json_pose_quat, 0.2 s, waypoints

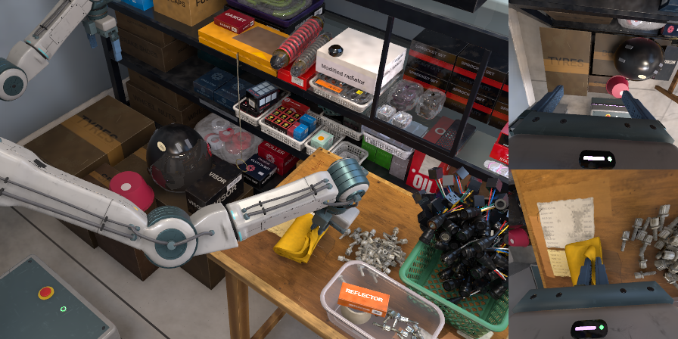R 590 -667 31, 6 28 -96, 6 -96 -27, 7. L 725 239 81, 0 0 -100, 0 -100 0, 110. Camera -96 -1052 977, 55 46 -70, 64 -77 -1
{"right": {"position": [0.590, -0.667, 0.031], "rotation": [0.139, -0.990, -0.025, -0.031], "gripper": 0.007}, "left": {"position": [0.725, 0.239, 0.081], "rotation": [0.001, -1.000, 0.000, 0.000], "gripper": 0.110}}

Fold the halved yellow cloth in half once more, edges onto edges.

{"right": {"position": [0.591, -0.673, 0.031], "rotation": [0.140, -0.989, -0.025, -0.032], "gripper": 0.021}}
